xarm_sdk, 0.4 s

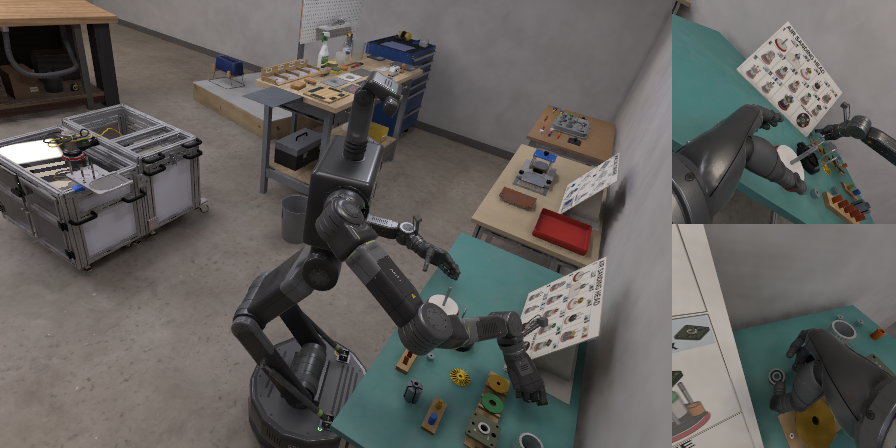R 630 -270 855, 37 18 -91, 44 -90 0, 26, tips 16 18 107, 16 75 108, 6 44 74, -10 40 66, -21 40 60. L 362 111 903, 19 -98 -9, -98 -19 0, 96, tips 15 12 123, 21 -106 124, 4 -106 125, -13 -107 122, -28 -104 102. Base. Camera 105 -1127 1840, -9 82 -56, 97 21 14
right.set_servo_cartesian([630.2, -269.5, 854.6, 179.9, -24.1, 25.9])
right.set_gripper_position(231)
right.move_thumb(15.9, 18.4, 107.0)
right.move_index(16.2, 75.1, 107.8)
right.move_middle(5.8, 43.7, 74.3)
right.move_ring(-10.0, 40.4, 66.0)
right.move_little(-21.0, 39.5, 59.5)
left.set_servo_cartesian([362.0, 111.3, 903.0, -178.2, -84.9, -80.7])
left.set_gripper_position(850)
left.move_thumb(15.1, 12.0, 123.1)
left.move_index(21.1, -105.7, 124.2)
left.move_middle(4.0, -106.2, 125.3)
left.move_ring(-12.5, -106.9, 121.5)
left.move_little(-28.1, -104.4, 102.2)
base.move(0.0, 0.0, 0.0)

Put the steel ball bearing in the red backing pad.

right.set_servo_cartesian([633.3, -265.8, 838.8, 179.9, -24.1, 25.9])
right.set_gripper_position(236)
right.move_thumb(16.0, 18.1, 107.1)
right.move_index(15.8, 75.0, 107.9)
right.move_middle(5.6, 43.8, 74.5)
right.move_ring(-10.1, 40.9, 65.9)
right.move_little(-20.7, 39.5, 59.6)
left.set_servo_cartesian([362.0, 111.2, 903.0, -178.2, -85.0, -80.7])
base.move(0.1, 0.0, 0.0)
